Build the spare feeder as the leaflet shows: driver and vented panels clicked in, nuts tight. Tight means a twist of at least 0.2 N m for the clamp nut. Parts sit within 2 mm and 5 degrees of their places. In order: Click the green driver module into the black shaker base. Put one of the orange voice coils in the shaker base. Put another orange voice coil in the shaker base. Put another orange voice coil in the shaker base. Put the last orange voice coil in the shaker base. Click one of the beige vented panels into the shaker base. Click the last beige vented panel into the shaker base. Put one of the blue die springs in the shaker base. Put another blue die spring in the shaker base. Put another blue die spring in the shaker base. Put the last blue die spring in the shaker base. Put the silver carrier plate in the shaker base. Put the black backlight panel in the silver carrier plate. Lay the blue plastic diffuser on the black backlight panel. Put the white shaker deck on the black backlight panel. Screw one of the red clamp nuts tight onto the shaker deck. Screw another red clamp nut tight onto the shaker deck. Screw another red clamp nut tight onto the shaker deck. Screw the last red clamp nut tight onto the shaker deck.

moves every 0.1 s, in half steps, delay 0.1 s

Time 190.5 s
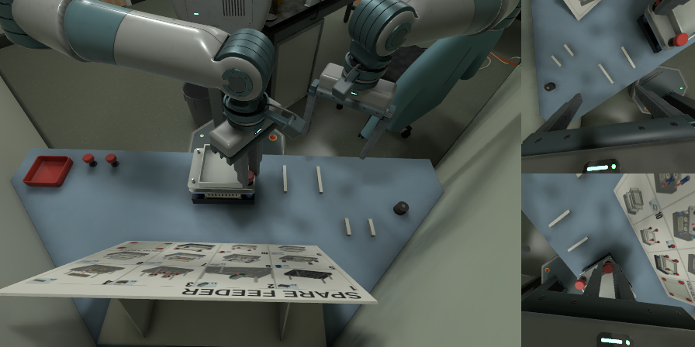C556 R495618328500600501428500431024e415546358 L544614350500600500412500548128e615553396

R499500502500646500500
R499500502500648500500
R499500502500648500500
R499500502500648500500
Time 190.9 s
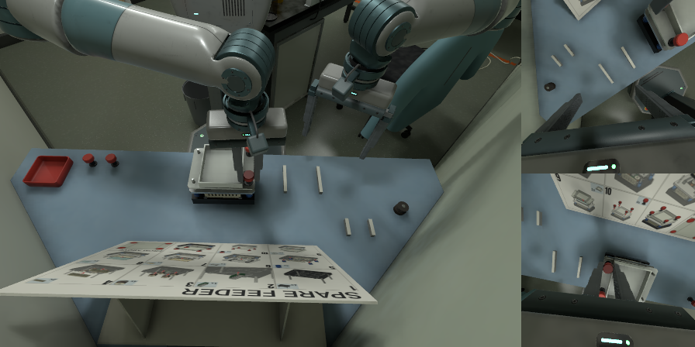C556 R495618328500600500400500504024e416543359 L544614350500600500412500548128e615553396

R499500502500648500500
R499498502500648500500e509480504
R499498502500648500500
R499498502500648500500
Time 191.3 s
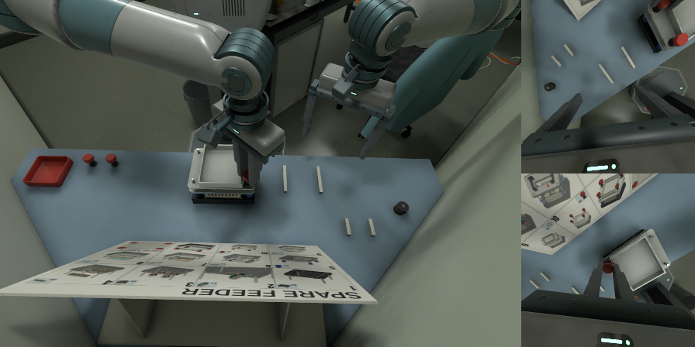C556 R495618328500600500435500576024e416540359 L544614350500600500412500548128e615554396

R499498502500650500500
R499498502500650500500
R499498502500648500500
R499498502500648500500e513476506
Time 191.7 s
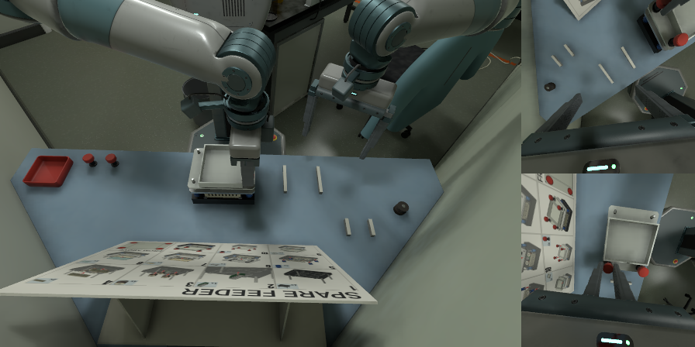C556 R495618328500600499514501599024e417536360 L544614350500600500412500548128e615554396

R499498502500648500500
R499498502500648500500
R499498502501648498500
R499498502501648498500
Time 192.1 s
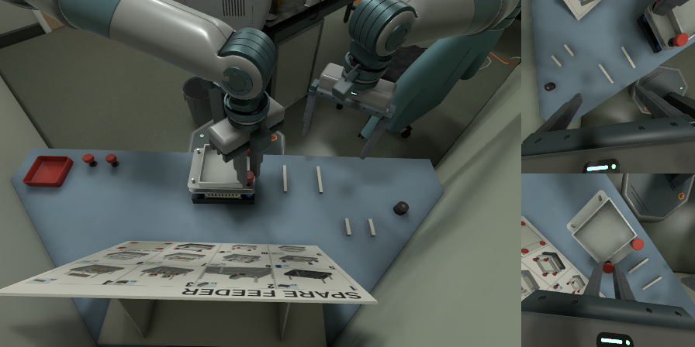C556 R495618328500600500582501557024e418532361 L544614350500600500412500548128e615553396

R499498502500650500500e518472509
R499498502500650500500
R499498502500648500500
R499498502500648500500
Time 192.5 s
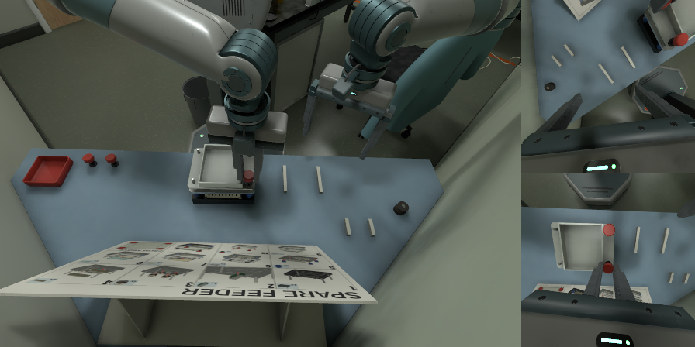C556 R495618328499600500597501477024e421527362 L544614350500600500412500548128e615553396

R499498502500648500500
R499498502500648500500e526466515
R499498502500648500500
R499498502500640500500
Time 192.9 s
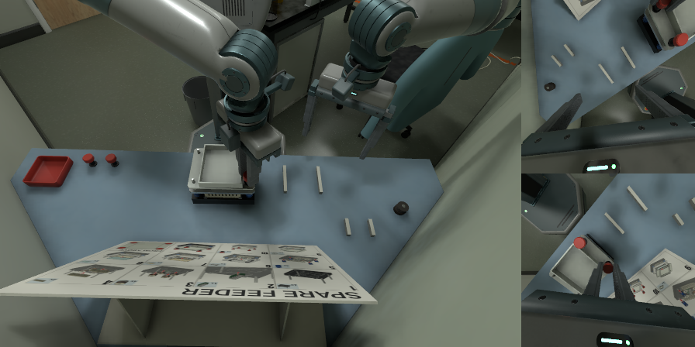C556 R495618328500600500548500412024e423521365 L544614350500600500412500548128e615553396

R499498502500602500500
R499498502500558500500
hold
hold
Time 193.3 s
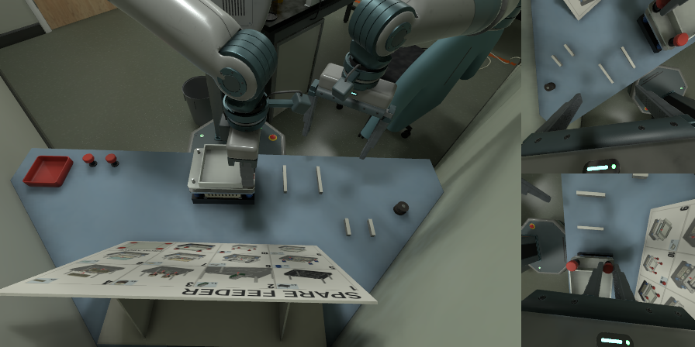C556 R495618328500600500487500401024e427516367 L544614350500600500412500548128e615553396

hold
hold
R499498502500492500510
R498498503500478500509
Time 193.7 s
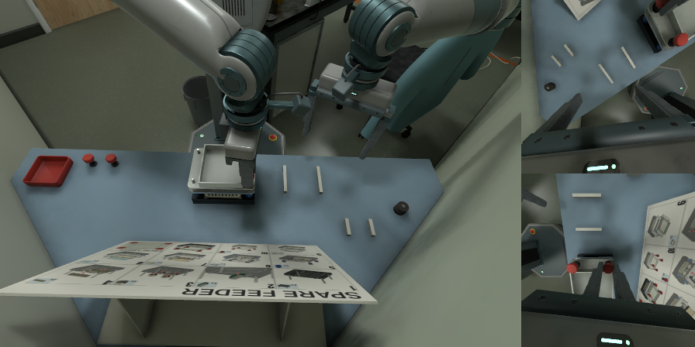C556 R495618328500600500484500401024e427516367 L544614350500600500412500548128e615553396

R498498503500438500500
R496498502500400500500
R496498502500372500500
R497498501500360500500
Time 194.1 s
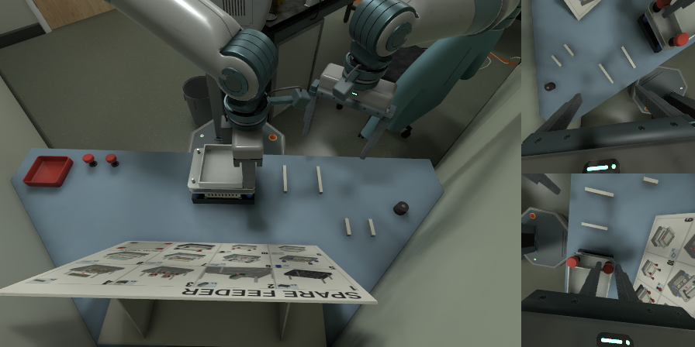C556 R495618329500600501511501401033e425518366 L544614350500600500412499548128e615553396

R499498502498356499500
R499498502498354499500
R498498503498354499500
R498498503500352500500
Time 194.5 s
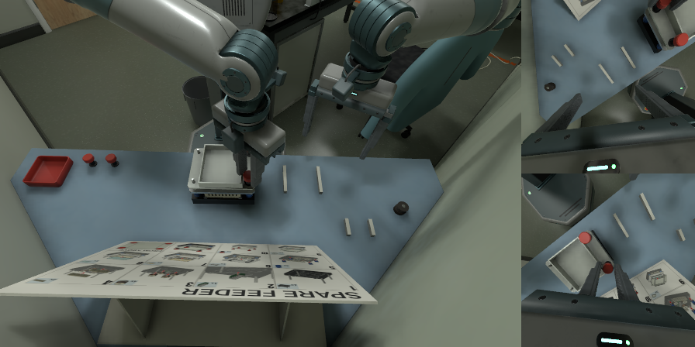C556 R495618328500600500579500439033e422524363 L544614350500600500412500548128e615553396

R499498502500352500500
R497498501500354500500
R497498501500354500500e493530493
R497498501498354499500
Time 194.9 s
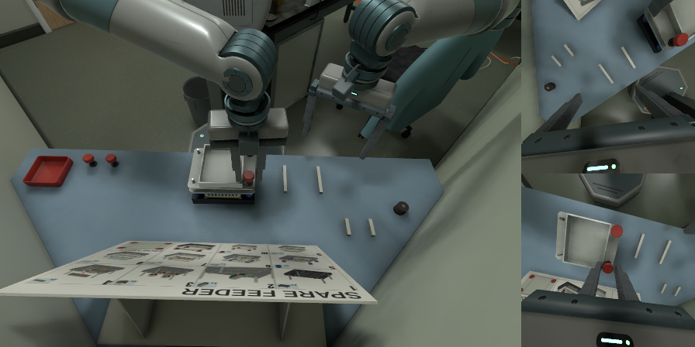C556 R495618329500600500599500517033e419530361 L544614350500600500412500548128e615553396

R498498503500352500500
R498498503500352500500
R498498503500354500500
R499500502501354498500
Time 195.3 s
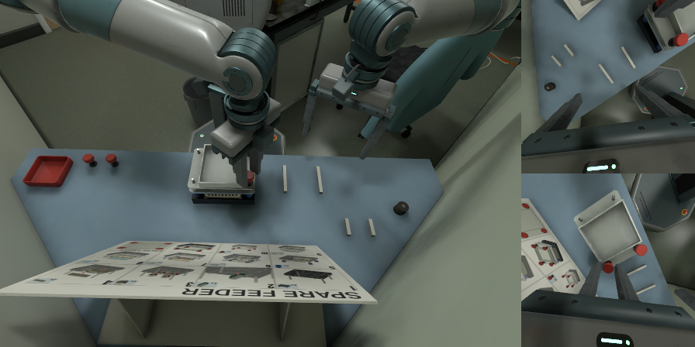C556 R495618329499600500554500584033e418534360 L544614350500600500412500548128e615553396

R499498502500354500500
R499498502500354500500e498524496
R498498503500354500500
R498498503500352500500
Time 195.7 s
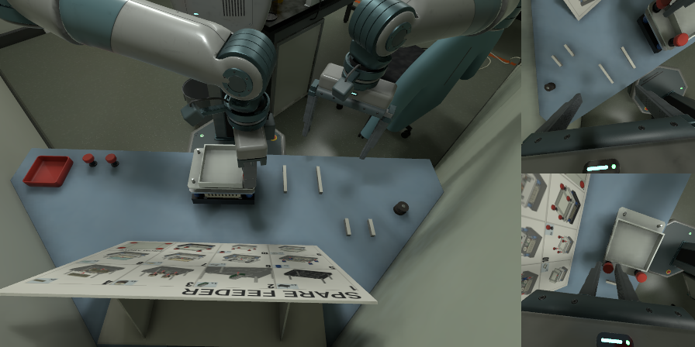C556 R495618328500600500475500597033e416539359 L544614350500600500412500548128e615553396

R498498503500352500500
R499498502500352500500
R497498501500354500500
R499498502500354500500e501516498
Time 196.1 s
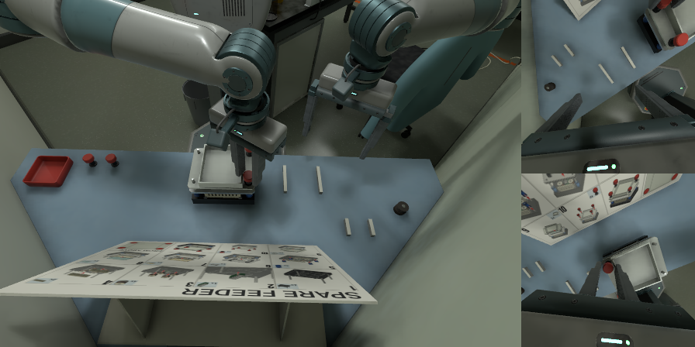C556 R495618329500600500412500547033e416542359 L544614350500600500412500548128e615553396

R498498503500354500500
R498498503500354500500
R498498503500352500500
R499498502500360500468
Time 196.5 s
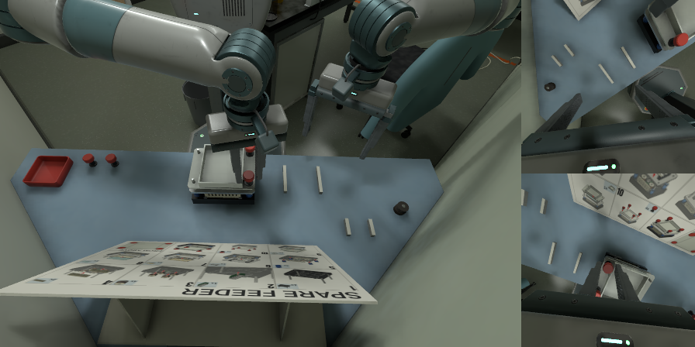C556 R495618329500600500405500468033e415544358 L544614350500600500412500548128e615553396

R499498502500400500500
R499500502500454500500
R499500502500528500500
R499500502500586500500
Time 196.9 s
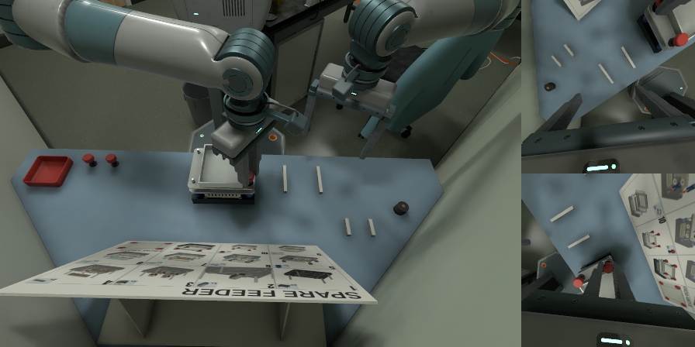C556 R495618329500600500441500419024e415546358 L544614350500600500412500548128e615553396

R499500502500624500500e503488502
R499500502500640500500
R499500502500646500500
R499500502500648500500
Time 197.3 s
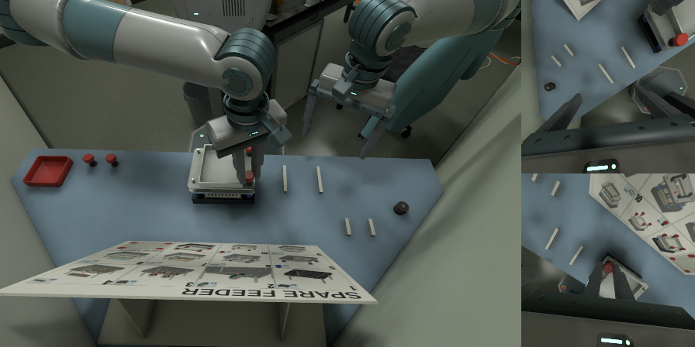C556 R495618329500600500407500463024e415544358 L544614350500600500412500548128e615553396

R499500502500648500500
R499498502500648500500
R499498502500648500500e508482503
R499498502500650500500
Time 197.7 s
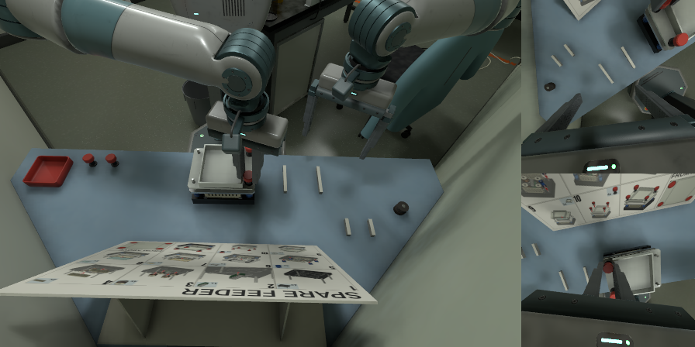C556 R495618329500600500410500544024e416542359 L544614350500600500412500548128e615554396

R499498502500650500500
R499498502500648500500
R499498502500648500500
R498498503500648500500e511478505
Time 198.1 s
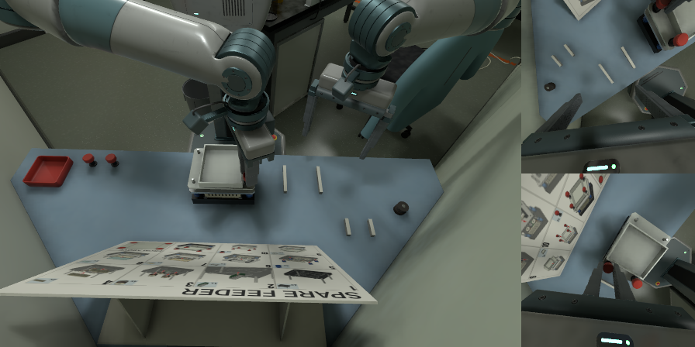C556 R495618329500600500473500596024e416539359 L544614350500600500412500548128e615553396

R498498503500648500500
R498498503500648500500
R498498503500648500500
R498498503500648500500
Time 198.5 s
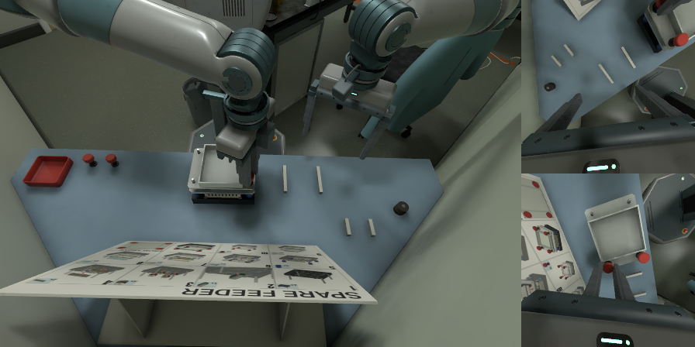C556 R495618328500600500552500585024e417535360 L544614350500600500412500548128e615554396

R498498503500648500500e517474507
R498498503500648500500
R498498503500648500500
R498498503500648500500
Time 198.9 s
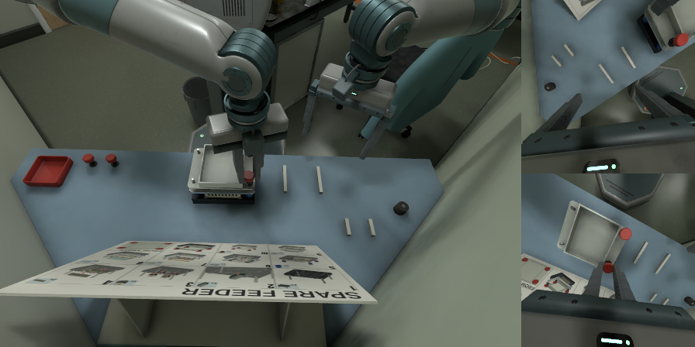C556 R495618328500600500598500518024e419530361 L544614350500600500412500548128e615553396

R498498503501650498500
R498498503501650498500
R498498503500648500500e524468514
R498498503500648500500
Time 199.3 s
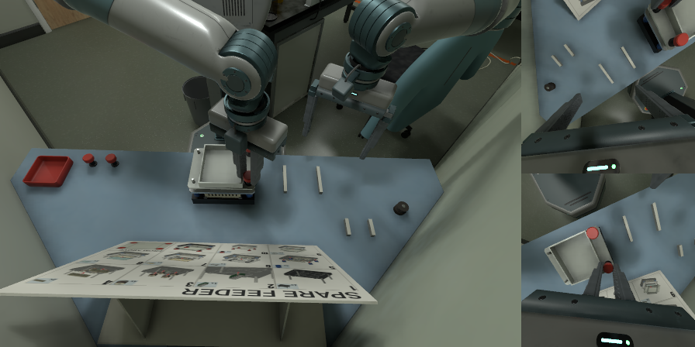C556 R495618328500600500579500439024e421525363 L544614350500600500412500548128e615553396

R499498502500648500500
R499498502500642500500
R499498502500602500500
R499498502500558500500
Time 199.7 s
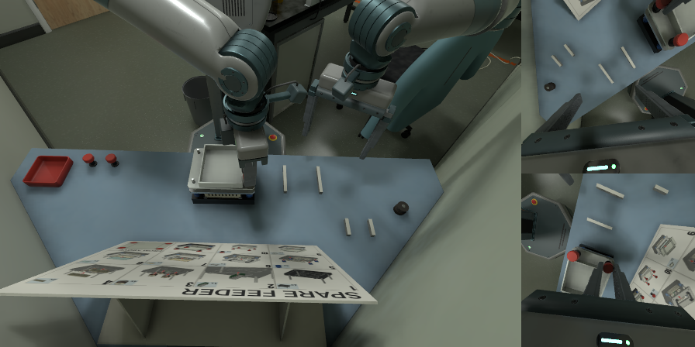C556 R495618328500600500509500400024e425519366 L544614350500600500412500548128e615554396

hold
hold
hold
hold
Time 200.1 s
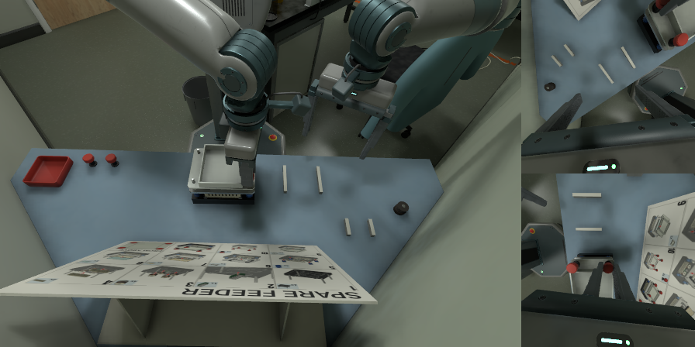C556 R495618328500600500484500401024e426517367 L544614350500600500412500548128e615554396

R499498502500492500510
R499498502500478500509
R498498503500440500500
R496498502500400500500
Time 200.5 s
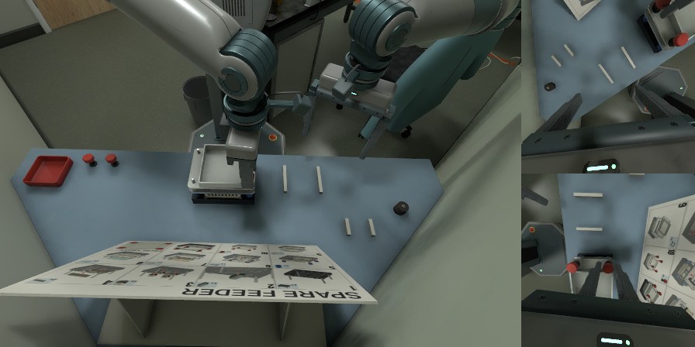C556 R495618328500600500488500401033e426517367 L544614350500600500412500548128e615554396

R496498502500372500500
R499498502500360500500
R499498502500356500500
R499498502498354499500
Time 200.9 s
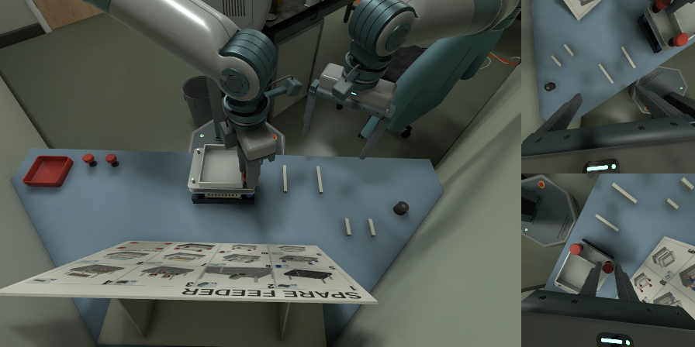C556 R495618329500600501548501412033e423522364 L544614350500600500412500548128e615554396

R497498501498352499500
R496498502498352499500
R496498502500352500500e492532490
R498498503500354500500
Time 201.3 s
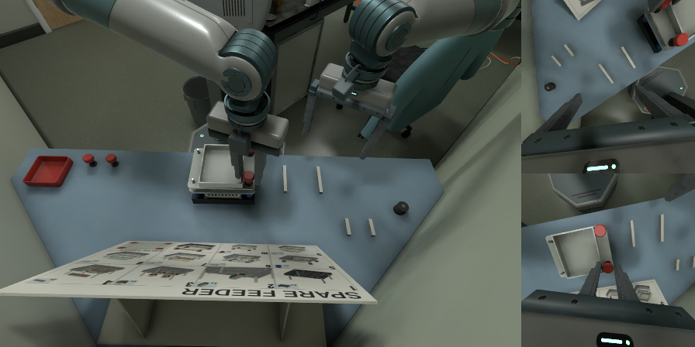C556 R495618328500600500597500476033e420528362 L544614350500600500412500548128e615554396

R499498502500354500500
R499498502500354500500
R499498502500352500500
R499498502500352500500
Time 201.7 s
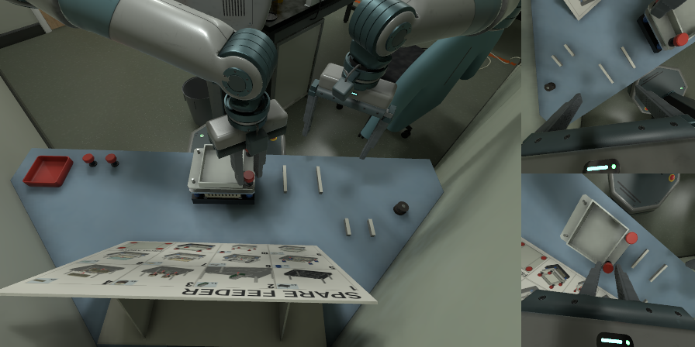C556 R495618329499600500584500555033e418533361 L544614350500600500412500548128e615553396

R498500503500352500500
R498498503501354498500
R498498503501354498500e496524495
R497498501500354500500
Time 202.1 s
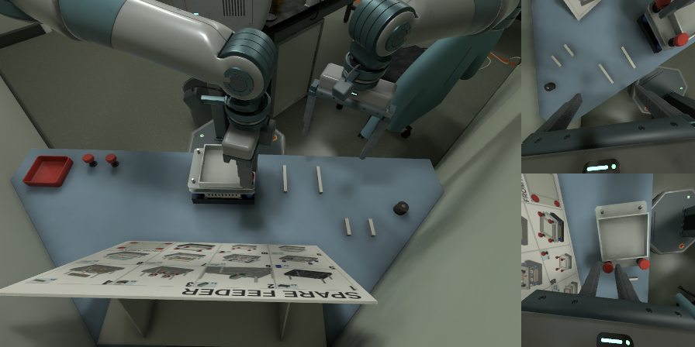C556 R495618329500600500516500599033e417537360 L544614350500600500412500548128e615553396

R497498501498352499500
R499498502500352500500
R498500503500352500500
R498498503500352500500
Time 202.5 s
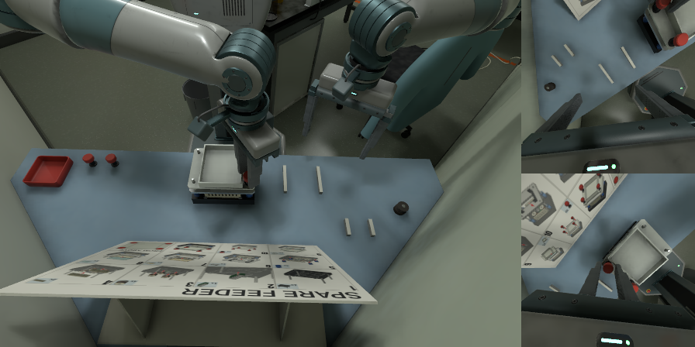C556 R495618328500600500438500578033e416540359 L544614350500600500412500548128e615553396

R498498503500354500500
R499498502500354500500
R499498502500354500500e506512499
R499498502500352500500
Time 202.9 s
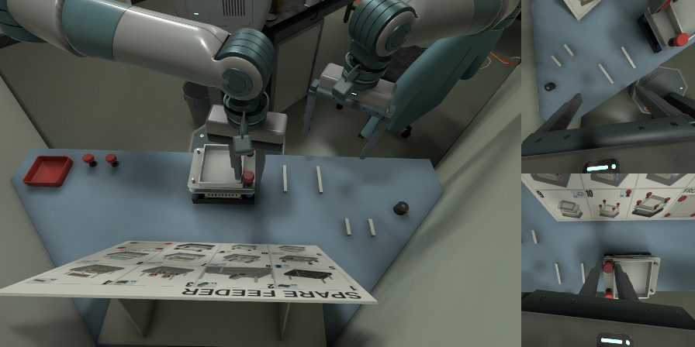C556 R495618329500600500400500507033e415544358 L544614350500600500412500548128e615553396

R498498503500352500500
R498498503500360500467
R498498503500400500500
R499498502500454500500
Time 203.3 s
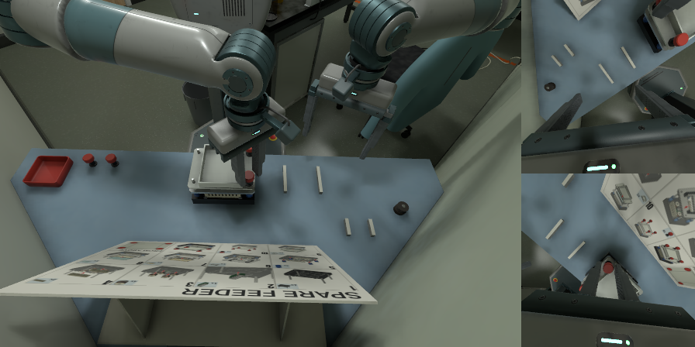C556 R495618329500600500427500432028e415545358 L544614350500600500412500548128e615553396

R499498502500528500500
R499498502500586500500
R499498502500624500500
R499498502500640500500
